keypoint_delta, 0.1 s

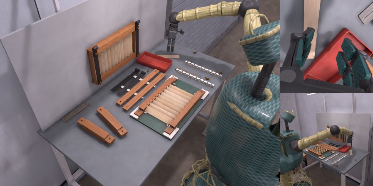R 230 1026 1583, -6 99 -10, -14 -11 -98, 56. Base. Camera 1127, 0 69 72, 100 0 0

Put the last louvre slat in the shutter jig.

R469504519503495519516507516 B500500500
